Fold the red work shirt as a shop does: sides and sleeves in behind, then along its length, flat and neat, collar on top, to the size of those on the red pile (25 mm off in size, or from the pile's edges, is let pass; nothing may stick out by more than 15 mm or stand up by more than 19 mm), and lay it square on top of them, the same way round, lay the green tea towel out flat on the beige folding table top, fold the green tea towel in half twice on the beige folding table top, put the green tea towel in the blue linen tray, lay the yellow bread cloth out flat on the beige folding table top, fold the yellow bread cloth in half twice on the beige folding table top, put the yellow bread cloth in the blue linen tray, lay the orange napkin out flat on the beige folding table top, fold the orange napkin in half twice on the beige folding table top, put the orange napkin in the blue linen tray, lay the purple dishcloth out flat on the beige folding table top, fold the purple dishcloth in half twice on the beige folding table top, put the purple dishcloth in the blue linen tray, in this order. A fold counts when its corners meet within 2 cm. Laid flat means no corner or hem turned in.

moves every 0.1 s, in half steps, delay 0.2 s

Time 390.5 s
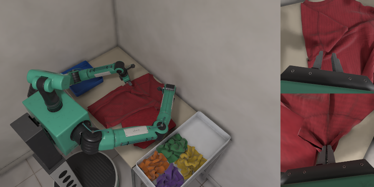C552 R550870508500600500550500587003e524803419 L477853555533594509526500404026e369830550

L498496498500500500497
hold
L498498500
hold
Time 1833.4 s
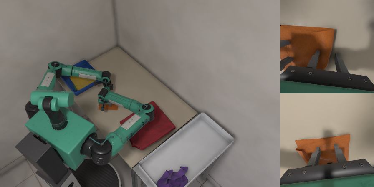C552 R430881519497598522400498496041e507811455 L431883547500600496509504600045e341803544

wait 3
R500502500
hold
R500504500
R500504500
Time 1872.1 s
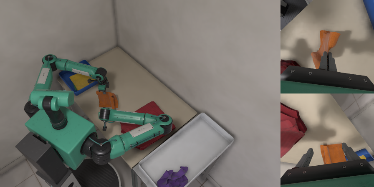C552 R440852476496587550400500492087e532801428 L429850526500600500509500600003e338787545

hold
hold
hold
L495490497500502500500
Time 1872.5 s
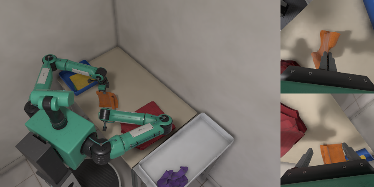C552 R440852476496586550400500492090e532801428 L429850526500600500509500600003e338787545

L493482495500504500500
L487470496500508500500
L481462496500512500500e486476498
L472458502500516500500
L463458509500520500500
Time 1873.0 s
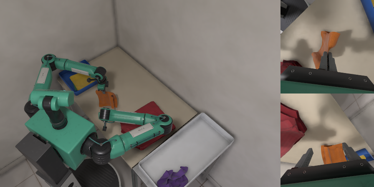C552 R440852476496586550400500492090e532801428 L427846525500600500512500599003e336786544

L456460518500522500500
L453464523500522502500
L449468527500522502500
L449472529500522500500
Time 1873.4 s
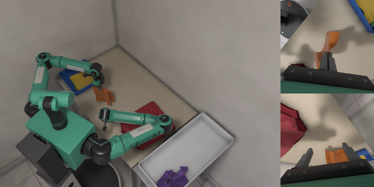C552 R440852476496586550400500492090e532801428 L419837528500600500527500596003e326781543

L447478529500522500500
L447482529500520500500
L446486532500518500500
L446490534500516500500e449498485
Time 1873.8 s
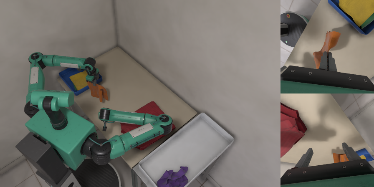C552 R440852476496586550400500492090e532801428 L408832535500600500542500591003e314780541

L446494536500514500500
L446496536502514502500
L444498534502516502500
L446496534500516500500
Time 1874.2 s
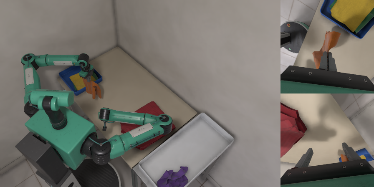C552 R440852476496586550400500492090e532801428 L399830541501600500551500586003e305780538

L446496534500516500500
L444496534500516502500
L444496536500514502500
L449498537500512500500
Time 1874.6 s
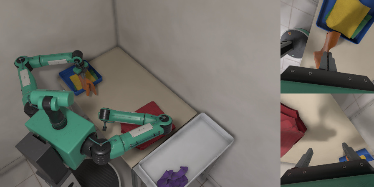C552 R440852476496586550400500492090e532801428 L387830549501600500561499580003e295782534

L451502537500512500500
L453502537502510500500
L451504539502510500500e476500483
L451506541500510500500
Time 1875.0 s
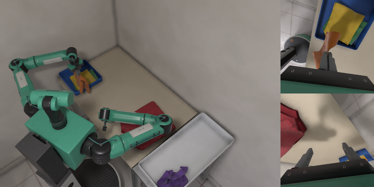C552 R440852476496586550400500492090e532801428 L376831557500600500568500573003e287783529

L451506541500508500500
L453506539500508502500
L456506536502508502500
L464504529502508500500
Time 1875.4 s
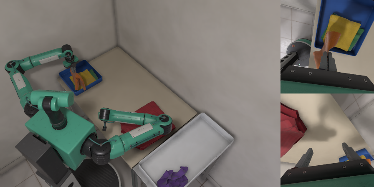C552 R440852476496586550400500492090e532801428 L365832566501600500573500568003e281784526

L472500520
L484498512500502500500
L495498505
hold
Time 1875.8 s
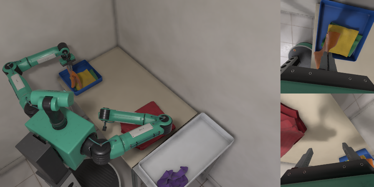C552 R440852476496586550400500492090e532801428 L357833573501600500576499565003e278785523

hold
hold
hold
hold
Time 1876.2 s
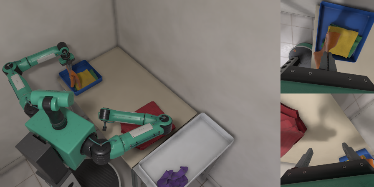C552 R440852476496586550400500492090e532801428 L357834574501600500576500565003e278785523

hold
L501496496
hold
hold
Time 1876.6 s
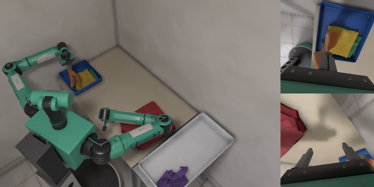C552 R440852476496586550400500492090e532801428 L357834574500600500576500565003e278785523

hold
hold
hold
hold
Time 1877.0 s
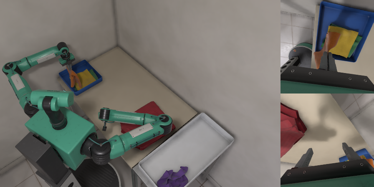C552 R440852476496586550400500492090e532801428 L357833574500600500576500565003e278785523

hold
hold
hold
hold
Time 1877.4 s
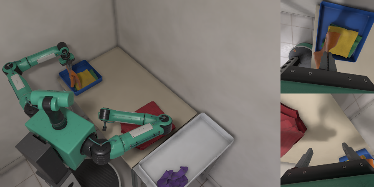C552 R440852476496586550400500492090e532801428 L357833574501600500576500565003e278785523

L500500498
L498502498
L496508499498500502500
L494512499
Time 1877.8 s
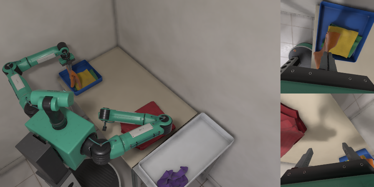C552 R440852476496586550400500492090e532801428 L357834574501600500576500565003e278785523

L496516503497500505500
L501518504497500505500
L505518505497502505500
L507518507497502505500
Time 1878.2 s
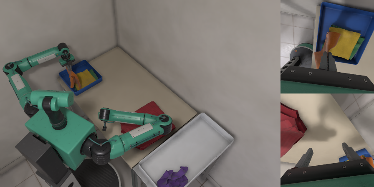C552 R440852476496586550400500492090e532801428 L356838575498600498576503565003e279786524

L509516509497500505500
L513516508497500505500
L515516508497500505500e527498519
L515516508497500505500
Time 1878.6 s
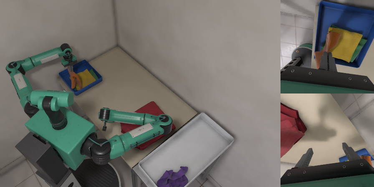C552 R440852476496586550400500492090e532801428 L358842577495600495577508564003e283787527

L515514510497500505500
L515516510497500506500
L515514510497500506500
L515514508497500506500
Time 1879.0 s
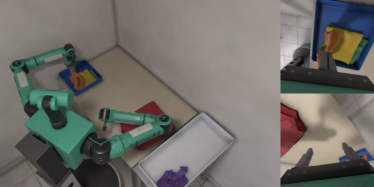C552 R440852476496586550400500492090e532801428 L360845579492599492576511564003e288787530

L515514508497500505500
L515514508497500505500
L513512508497500505500
L511510507497500505500
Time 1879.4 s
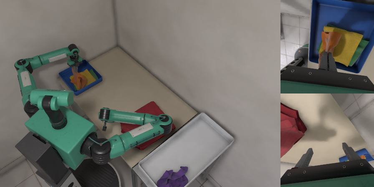C552 R440852476496586550400500492090e532801428 L364849582487599489575517563003e295788534

L509506505
L506504501498500502500
hold
hold
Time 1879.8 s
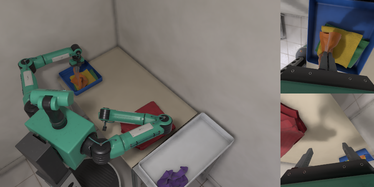C552 R440852476496586550400500492090e532801428 L366851584485598487575520563003e299789536

L500496498
hold
hold
L502498500
L502500502
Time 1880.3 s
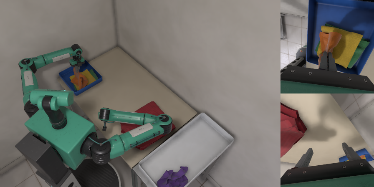C552 R440852476496586550400500492090e532801428 L366851584484598487575521563003e299789536

L506504503498500502500
L509508505497500505500
L513512508497500505500
L514514512497500505500
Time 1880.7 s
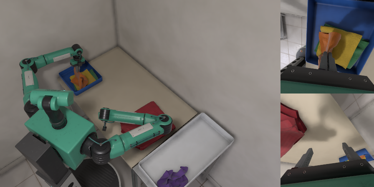C552 R440852476496586550400500492090e532801428 L367853585483597485575522563003e302789537

L514514512497500506500
L512514513497500506500
L514514512497500505500
L514514512497500505500
